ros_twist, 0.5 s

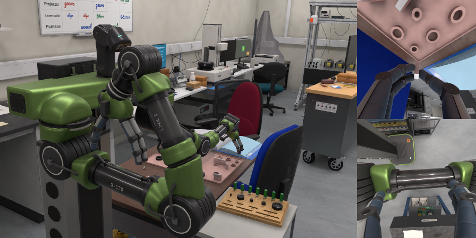R 252 -228 1261, 0 0 -100, 100 0 0, 126, tips 0 -75 146, 12 74 147, -12 74 147. L 189 993 830, 30 30 -90, -65 75 4, 4, tips 0 11 145, 12 -11 146, -12 -10 147. Base. Camera 745 -840 1586, -45 84 -29, 88 48 3

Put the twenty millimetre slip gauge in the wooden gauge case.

right_twist: {linear: {x: 0.000, y: 0.000, z: 0.000}, angular: {x: 0.00, y: 0.00, z: 0.00}}
right_gripper: {position: 0.126}
right_thumb: {thumb_x: 0.000, thumb_y: 0.000, thumb_z: 0.000}
right_index: {index_x: 0.000, index_y: 0.000, index_z: 0.000}
right_middle: {middle_x: 0.000, middle_y: 0.000, middle_z: 0.000}
left_twist: {linear: {x: -0.002, y: -0.086, z: 0.047}, angular: {x: 0.01, y: -0.01, z: -0.01}}
left_gripper: {position: 0.000}
left_thumb: {thumb_x: 0.000, thumb_y: -0.008, thumb_z: -0.003}
left_index: {index_x: 0.000, index_y: 0.006, index_z: -0.002}
left_middle: {middle_x: 0.000, middle_y: 0.009, middle_z: -0.005}
cmd_vel: {linear: {x: 0.000, y: 0.000}, angular: {z: 0.000}}
